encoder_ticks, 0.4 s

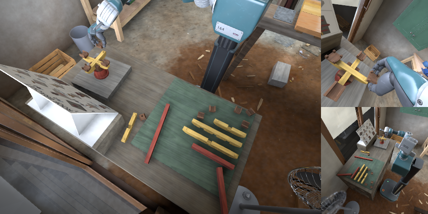R joints 53 80 -47 101 48 -100 91, 470 -524 1052, 0 1 -100, 19 -98 -1, 29, tips 14 24 124, 24 68 125, 6 68 125, -10 42 56, -22 41 51. Torso joints 744. Base. Camera 870 167 1707, -38 -28 -88, -59 81 0
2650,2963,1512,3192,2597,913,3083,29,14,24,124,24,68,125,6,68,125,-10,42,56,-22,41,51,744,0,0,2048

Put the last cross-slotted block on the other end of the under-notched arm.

2615,2953,1512,3180,2576,936,3107,15,15,37,121,23,62,123,6,62,123,-11,43,56,-21,41,52,744,0,0,2048
